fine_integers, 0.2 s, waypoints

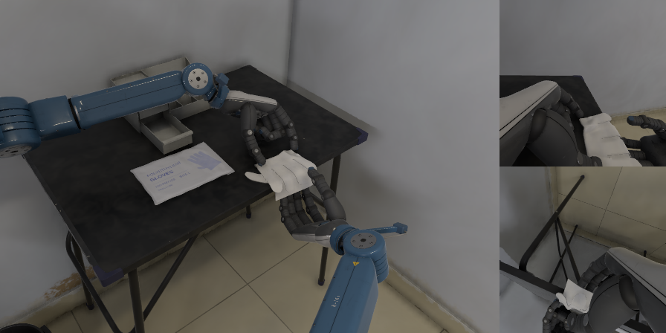R 869 107 -9, 33 89 31, 0 32 -95, 51, tips 22 29 177, 30 101 178, 6 102 178, -17 102 173, -39 102 155. L 872 227 20, -2 -70 -72, -100 2 1, 59, tips 21 -11 177, 21 -122 178, 9 -61 105, -14 -57 93, -30 -55 84. Camera 264 -392 683, 49 59 -64, 78 -63 2
86863,10673,-880,-12278,2872,-2085,5104,2155,2899,17691,2951,10062,17821,563,10203,17779,-1731,10239,17291,-3947,10209,15473,87189,22743,1954,17499,-17726,6985,5937,2130,-1096,17666,2132,-12185,17846,873,-6141,10546,-1375,-5715,9332,-3045,-5526,8445

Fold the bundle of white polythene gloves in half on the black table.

86861,10265,-498,-12800,2842,-2157,4162,2155,3409,17692,2951,9463,17821,563,9701,17779,-1731,9739,17291,-3947,9710,15473,87151,22711,1636,17509,-17952,6984,5911,1822,-1169,17656,2106,-12200,17848,875,-6143,10560,-1382,-5712,9239,-2986,-5536,8382
